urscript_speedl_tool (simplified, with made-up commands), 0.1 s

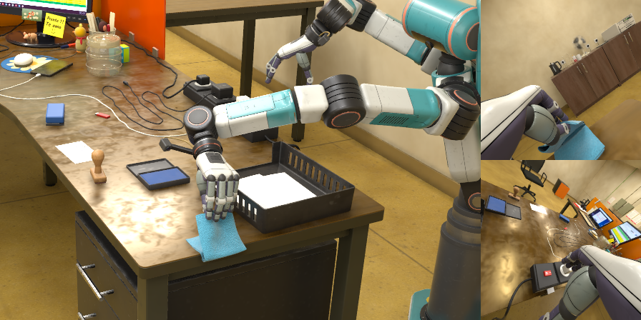R 168 687 2069, 0 100 0, -96 0 26, 93, tips 15 -10 122, 21 103 119, 4 105 123, -13 105 119, -28 101 98. L -19 787 1476, 3 89 -45, -38 43 82, 0, tips 16 -40 123, 21 -54 121, 4 -50 124, -12 -47 119, -28 -50 106. Camera 858, 2 41 91, 100 -5 0

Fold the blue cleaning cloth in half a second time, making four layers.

right: speedl(in_tool([0.001, 0.000, 0.000, 0.00, 0.00, 0.00]), a=5)
right: rq_move(0)
right: set_thumb([0.000, 0.000, 0.000])
right: set_index([0.000, 0.000, 0.000])
right: set_middle([0.000, 0.000, 0.000])
right: set_ring([0.000, 0.000, 0.000])
right: set_little([0.000, 0.000, 0.000])
left: speedl(in_tool([-0.004, 0.009, 0.006, 0.06, -0.03, 0.02]), a=5)
left: rq_move(254)
left: set_thumb([0.000, 0.000, 0.000])
left: set_index([0.000, 0.000, 0.000])
left: set_middle([0.000, 0.000, 0.000])
left: set_ring([0.000, 0.000, 0.000])
left: set_little([0.000, 0.000, 0.000])
